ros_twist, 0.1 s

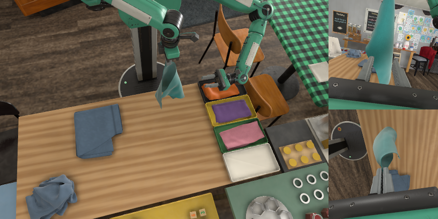R 505 -5 518, 0 0 -100, 100 -1 0, 2. L 511 209 284, -1 -99 17, -100 1 0, 40. Base. Camera 1044 -190 1293, -39 13 -91, 25 97 3

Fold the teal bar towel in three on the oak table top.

right_twist: {linear: {x: 0.000, y: 0.000, z: 0.000}, angular: {x: 0.00, y: 0.00, z: 0.00}}
right_gripper: {position: 0.003}
left_twist: {linear: {x: 0.000, y: 0.000, z: 0.000}, angular: {x: 0.00, y: 0.00, z: 0.00}}
left_gripper: {position: 0.040}
cmd_vel: {linear: {x: 0.000, y: 0.000}, angular: {z: 0.00}}
